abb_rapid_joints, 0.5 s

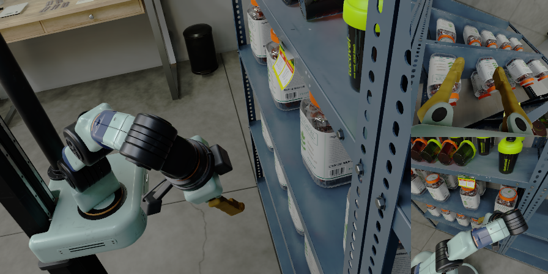R joints 51 37 38 32 109 -44, 350 -176 1132, 33 41 -85, -12 91 39, 60. Torso joints 728. Camera 359 -594 1574, -4 78 -62, 98 -9 -18
MoveAbsJ [50.9,37.1,38.4,32.5,108.6,-44.2], vmax, fine, tool0;
g_MoveTo 60.0;
Set_torso [728.1];

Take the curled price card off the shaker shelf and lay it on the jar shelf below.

MoveAbsJ [53.6,39.4,46.9,53.6,106.0,-48.1], vmax, fine, tool0;
